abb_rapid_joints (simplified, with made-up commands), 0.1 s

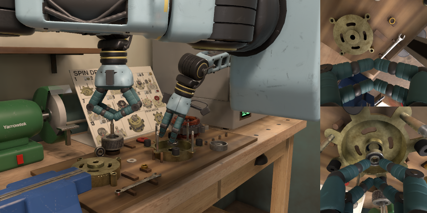R joints 84 41 -102 123 -120 68 149, 419 -64 76, 29 17 -94, -50 87 0, 13, tips 18 -12 131, 19 16 131, -19 6 130, -19 -6 130. L joints 94 56 -93 127 -88 89 -71, 377 168 164, 0 0 -100, -78 -62 0, 0, tips 19 7 108, 19 -7 109, -19 -7 109, -19 6 109. Torso joints 767. Base. Camera -135 573 318, 67 -72 -18, -74 -68 0
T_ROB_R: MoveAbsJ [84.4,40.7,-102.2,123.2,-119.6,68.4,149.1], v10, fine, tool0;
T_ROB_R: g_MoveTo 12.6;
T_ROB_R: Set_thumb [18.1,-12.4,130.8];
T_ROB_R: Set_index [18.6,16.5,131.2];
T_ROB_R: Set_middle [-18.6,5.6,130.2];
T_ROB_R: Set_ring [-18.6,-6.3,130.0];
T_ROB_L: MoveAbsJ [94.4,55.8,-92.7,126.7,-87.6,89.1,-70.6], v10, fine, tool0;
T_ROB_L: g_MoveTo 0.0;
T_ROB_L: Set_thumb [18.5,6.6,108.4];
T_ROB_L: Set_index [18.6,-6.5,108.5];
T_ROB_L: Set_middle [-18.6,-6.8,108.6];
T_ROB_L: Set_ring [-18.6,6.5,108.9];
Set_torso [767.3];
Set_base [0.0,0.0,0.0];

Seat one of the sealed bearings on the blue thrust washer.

T_ROB_R: MoveAbsJ [83.2,40.4,-102.9,122.7,-121.1,67.7,149.4], v100, fine, tool0;
T_ROB_R: g_MoveTo 0.0;
T_ROB_R: Set_thumb [18.1,-7.4,128.8];
T_ROB_R: Set_index [18.6,7.4,128.2];
T_ROB_R: Set_middle [-18.6,0.6,128.2];
T_ROB_R: Set_ring [-18.6,-1.3,128.0];
T_ROB_L: MoveAbsJ [94.4,55.8,-92.7,126.8,-87.6,89.1,-70.6], v10, fine, tool0;
T_ROB_L: Set_thumb [18.5,5.7,107.6];
T_ROB_L: Set_index [18.6,-5.4,107.6];
T_ROB_L: Set_middle [-18.6,-4.7,107.3];
T_ROB_L: Set_ring [-18.6,5.4,107.8];
Set_base [0.0,0.1,0.0];
